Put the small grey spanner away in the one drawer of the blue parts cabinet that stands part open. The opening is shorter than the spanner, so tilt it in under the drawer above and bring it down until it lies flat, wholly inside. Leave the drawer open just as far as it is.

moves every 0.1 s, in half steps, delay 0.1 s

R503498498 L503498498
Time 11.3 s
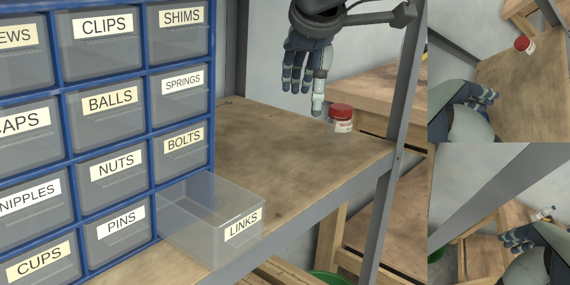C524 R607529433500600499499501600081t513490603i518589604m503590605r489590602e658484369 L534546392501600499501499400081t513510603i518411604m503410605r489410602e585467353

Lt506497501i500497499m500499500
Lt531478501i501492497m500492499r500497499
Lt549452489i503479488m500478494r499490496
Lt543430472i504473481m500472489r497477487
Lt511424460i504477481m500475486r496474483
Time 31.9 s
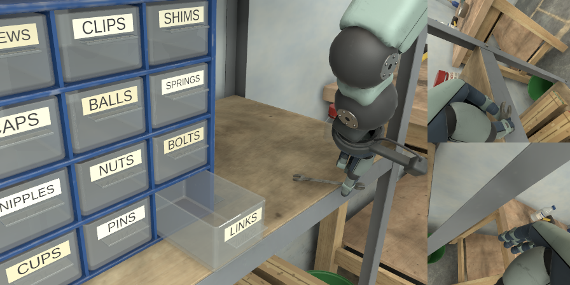C524 R607529433501600499499501600081t513490603i518589604m503590605r489590602e658484369 L553582394483598511449500414000t513464604i514455605m506462554r492465549e567474363

L499452496501504502500
L498444494500506500500
L496436491500510500500t500496499i500503499e533474460
L491432484501514502500m500501501r500500501e537482469
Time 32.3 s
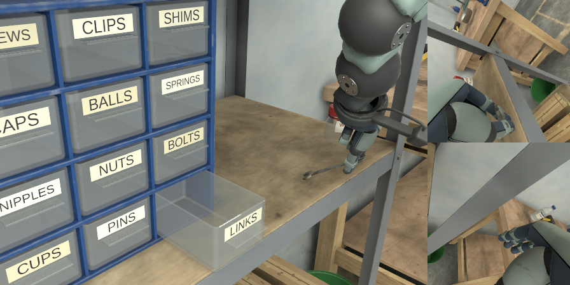C524 R607529433500600499499501600081t513490603i518589604m503590605r489590602e658484369 L553571394483598512446500416000t513464604i514455605m506462554r492465548e572468354

L486428478500516503500m500501502e535488476
L479432469500518503500r500501502e522492483
L469440456502520503500t501495498i501504498e501494484
L460452447502516503500t501494498i501505498e479490473
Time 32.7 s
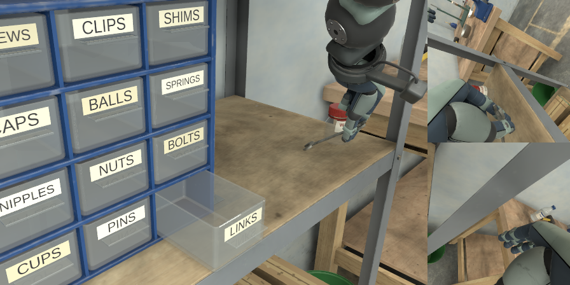C524 R607529433500600499499501600081t513490603i518589604m503590605r489590602e658484369 L548557389483597514435500424000t513464604i514454605m506463556r492465550e580465348

L454464442501512502500i501506498r500499499e465486461
L450474438501510502500t501493498m500500499e461488462
L450480435502506503500e460496480
L450486438502504503500m500499498r500500499e460500490
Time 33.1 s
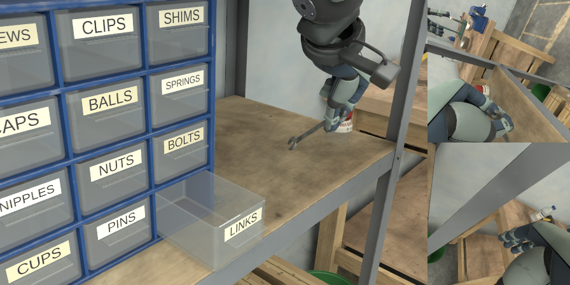C524 R607529433501600499499501600081t513490603i518589604m503590605r489590602e658484369 L538549376483597518429500430000t513462604i514457604m506463556r492465549e573462340

L450490438e455502481
L448492439501502502500
L448494439
L450496440
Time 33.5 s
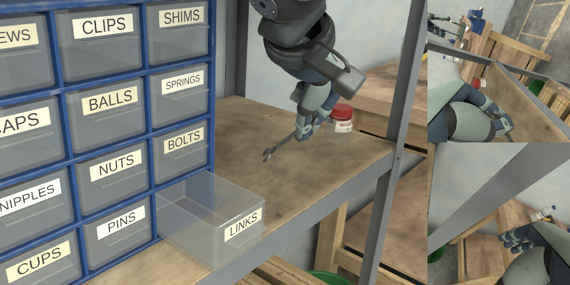C524 R607529433500600499499501600081t513490603i518589604m503590605r489590602e658484369 L526547363482596520427500432000t513462604i514456605m506462554r492465549e564462335

L454498447i501505498e457508480
L462500456e460512493
L468500461e463512498
L473498468e468510497
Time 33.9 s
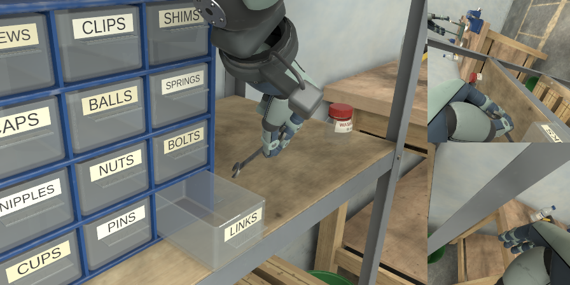C524 R607529433500600499499501600081t513490603i518589604m503590605r489590602e658484369 L516547352482596520427500432000t513462604i514456605m506462554r492465549e555463330

L477498473e472510496
L485500481501500502500e480508497
Le490504500
L502498496
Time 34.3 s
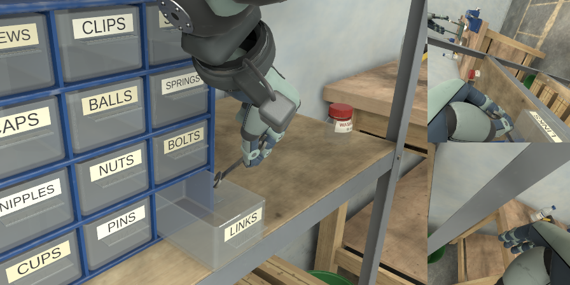C524 R607529433501600499499501600081t513490603i518589604m503590605r489590602e658484369 L511548348481596520427500432000t513462604i514456604m506462554r492465549e549465329

Lt501495498
hold
hold
hold
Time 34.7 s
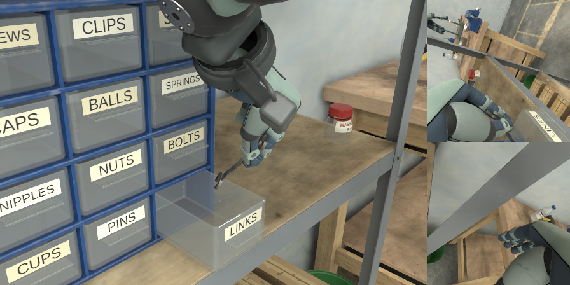C524 R607529433500600499499501600081t513490603i518589604m503590605r489590602e658484369 L512548347481596520427500432000t512462604i514456604m506462554r492465549e549465329

L500498497
hold
hold
L498504507
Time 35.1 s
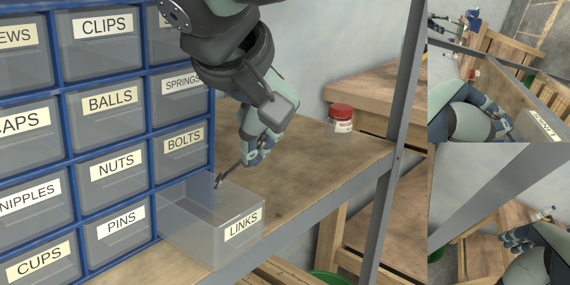C524 R607529433500600499499501600081t513490603i518589604m503590605r489590602e658484369 L511548347481596520427500432000t512462604i514456604m506462554r492465549e549465328

L494510515
L495516519500498500500
L493518520501498502500
L491522522501498502500
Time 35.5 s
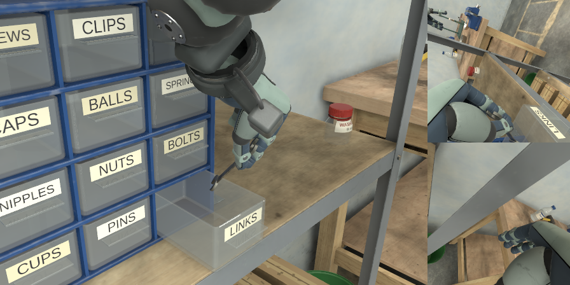C524 R607529433500600499499501600081t513490603i518589604m503590605r489590602e658484369 L510550351481596520428500431000t512462604i514456604m506462554r492465549e547466330

L490526523501498502500
L489532521
L487536520502500503500
L487540515
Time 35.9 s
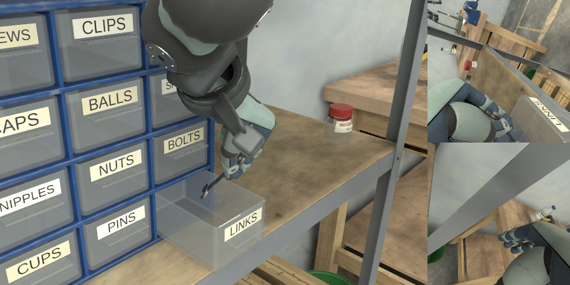C524 R607529433500600499499501600081t513490603i518589604m503590605r489590602e658484369 L507557356480596520428500430000t512462604i514456604m506462554r492465549e543469334

L487542512504500502500
L492542509503500500500
L495540504499500498500
L498536501495500496500
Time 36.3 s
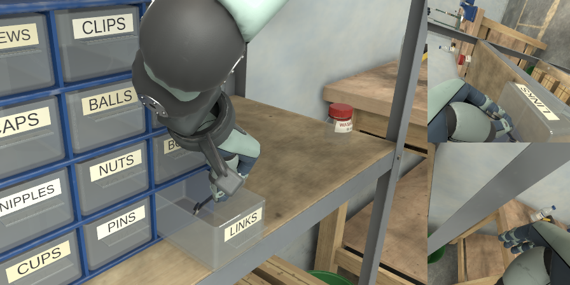C524 R607529433501600499499501600081t513490603i518589604m503590605r489590602e658484369 L504567359480595522428501430000t512462604i514456604m506462554r492465549e536474336

L503534500494500495500
L503530500494500495500
L500526500495498496500
L500522500498500497500
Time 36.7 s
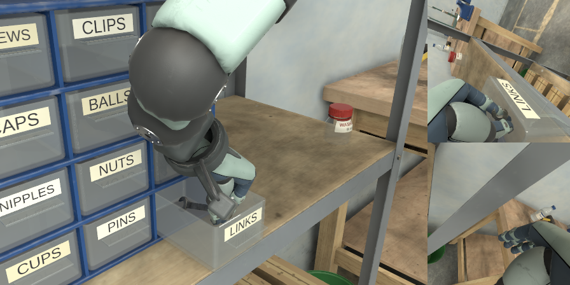C524 R607529433500600499499501600081t513490603i518589604m503590605r489590602e659484369 L504574360483597517428500430000t511463604i514455605m506462554r492465549e532478339

L500518497499500498500
L502514499
L503512498
L503506498500500500500
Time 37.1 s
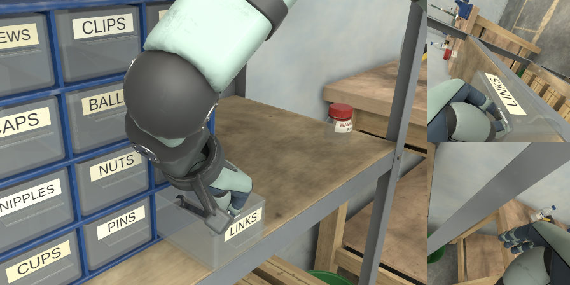C524 R607529433500600499499501600081t513490603i518589604m503590605r489590602e658484369 L503579360484597516428500430000t511463604i514456605m506462554r492465549e529481340

Lt502495499i501504499
Lt502494498i501505499
Lt502496499i500503499m500501501
hold
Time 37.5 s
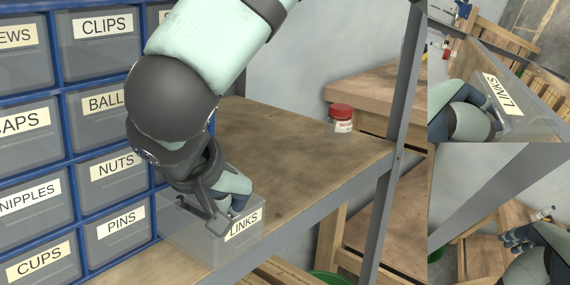C524 R607529433500600499499501600081t513490603i518589604m503590605r489590602e659484369 L504579360484597516428500430000t511463604i515456605m506462554r492465549e529482340

Lt501500499i499500499m500501503r500501502
Lt501507500i499494500m500500502r500501504
Lt501512500i499490501m500500506r500502506
Li499489501r500501505
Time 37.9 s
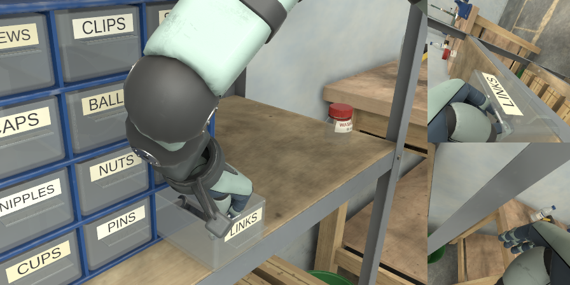C524 R607529433500600499499501600081t513490603i518589604m503590605r489590602e658484369 L504579360484597516428500430000t512466604i514454604m506463557r492466551e528482340

Lt501510500i499491501m500500504
Li499493500
Lt500502500i499495500m500500501
hold
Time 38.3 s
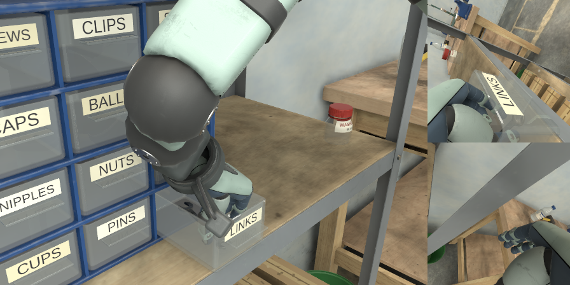C524 R607529433500600499499501600081t513490603i518589604m503590605r489590602e658484369 L503579360484597516428500430011t513477604i513444605m506463562r492467555e529482340

Lt500495499i500503499
Lt501486497i502513497m500500498r500499498
Lt503477492i504523492m500500497r500500497
L502496499t503473488i505526488
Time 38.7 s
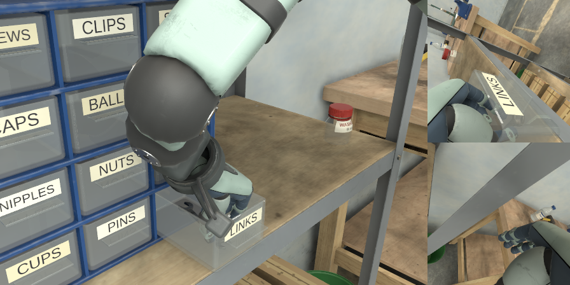C524 R607529433500600499499501600081t513490603i518589604m503590605r489590602e658484369 L504579360484597516428500430000t513469603i514450603m506463561r492466554e529482340

L503486498t499511503i498491503m500500502r500500502
L503472498i498489504m500500502
L503458498
L502448496m499500501
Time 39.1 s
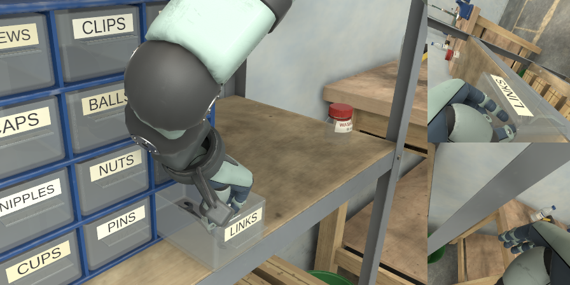C524 R607529433500600499499501600081t513490603i518589604m503590605r489590602e659484369 L504575360484597516428500430004t513473604i513448605m506463562r492466555e530480339

L505438494502498503500
L510430490505496504500
L521430481506496505500
L529434475506498505500
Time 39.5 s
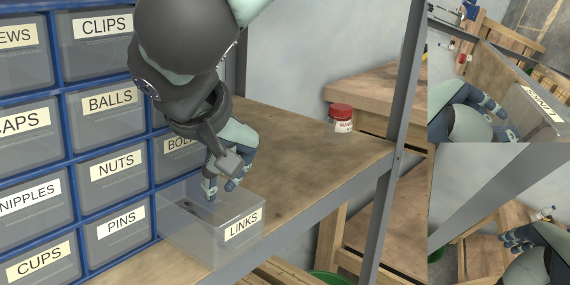C524 R607529433501600499499501600081t513490603i518589604m503590605r489590602e658484369 L505562359482597518430500429009t513476605i513446605m505463562r492466556e537473336

L537444472504498505500
L538456471502498503500
L533468475502500503500
L526476478
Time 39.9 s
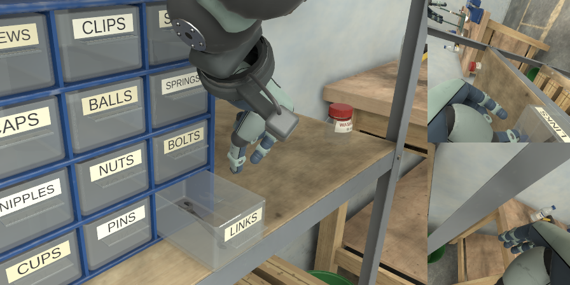C524 R607529433500600499499501600081t513490603i518589604m503590605r489590602e658484369 L512550353478595521431500428009t513476605i513446605m505463562r492466556e549466332

L515486486
hold
hold
hold
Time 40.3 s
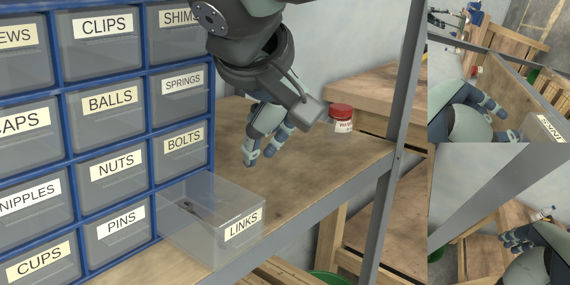C524 R607529433500600499499501600081t513490603i518589604m503590605r489590602e658484369 L514548351478595521431500428009t513476605i513446605m505463562r492466556e553464331

hold
hold
hold
hold
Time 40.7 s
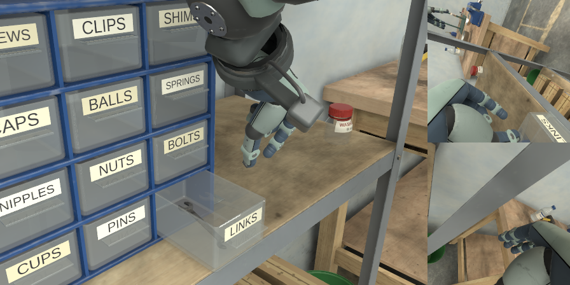C524 R607529433500600499499501600081t513490603i518589604m503590605r489590602e658484369 L514548351478595521431500428009t513476605i513446605m505463562r492466556e553464331

hold
hold
hold
hold
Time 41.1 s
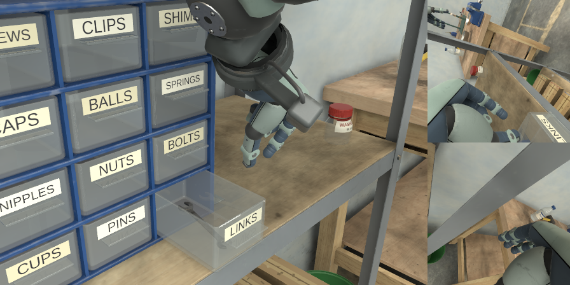C524 R607529433500600499499501600081t513490603i518589604m503590605r489590602e658484369 L514548351478595521431500428009t513476605i513446605m505463562r492466556e553464331

done
